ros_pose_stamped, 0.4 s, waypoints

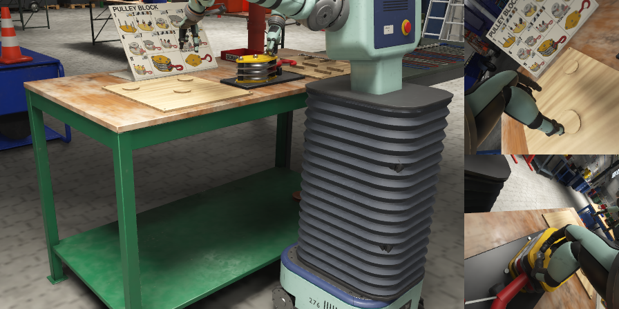R 417 25 941, 0 0 -100, -38 93 0, 5, tips 12 28 91, 15 52 92, 6 38 53. L 453 391 1003, -1 0 -100, -100 0 1, 48, tips 13 2 105, 12 -81 106, 5 -37 62. Base. Camera -872 1376 1248, 70 -62 -35, -66 -75 1
right_pose: {position: {x: 0.4174, y: 0.0248, z: 0.9412}, orientation: {x: -0.192, y: 0.981, z: 0.002, w: 0.000}}
right_gripper: {position: 0.0047}
right_thumb: {thumb_x: 0.0124, thumb_y: 0.0277, thumb_z: 0.0907}
right_index: {index_x: 0.0154, index_y: 0.0523, index_z: 0.0921}
right_middle: {middle_x: 0.0057, middle_y: 0.0376, middle_z: 0.0533}
left_pose: {position: {x: 0.4532, y: 0.3910, z: 1.0033}, orientation: {x: 0.706, y: -0.709, z: -0.002, w: 0.002}}
left_gripper: {position: 0.0484}
left_thumb: {thumb_x: 0.0126, thumb_y: 0.0024, thumb_z: 0.1047}
left_index: {index_x: 0.0121, index_y: -0.0806, index_z: 0.1056}
left_middle: {middle_x: 0.0053, middle_y: -0.0367, middle_z: 0.0622}
base: {forward: 0.0000, left: 0.0000, turn_left: 0.000}

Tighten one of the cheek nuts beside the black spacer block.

right_pose: {position: {x: 0.4171, y: 0.0252, z: 0.9408}, orientation: {x: -0.125, y: 0.992, z: 0.002, w: -0.001}}
right_gripper: {position: 0.0000}
right_thumb: {thumb_x: 0.0188, thumb_y: 0.0545, thumb_z: 0.0688}
right_index: {index_x: 0.0220, index_y: 0.0239, index_z: 0.0676}
right_middle: {middle_x: 0.0057, middle_y: 0.0377, middle_z: 0.0533}
left_pose: {position: {x: 0.4530, y: 0.3911, z: 1.0033}, orientation: {x: 0.706, y: -0.709, z: -0.002, w: 0.002}}
left_gripper: {position: 0.0482}
left_thumb: {thumb_x: 0.0125, thumb_y: 0.0023, thumb_z: 0.1046}
left_index: {index_x: 0.0122, index_y: -0.0807, index_z: 0.1056}
left_middle: {middle_x: 0.0053, middle_y: -0.0367, middle_z: 0.0623}
base: {forward: 0.0001, left: 0.0000, turn_left: 0.000}
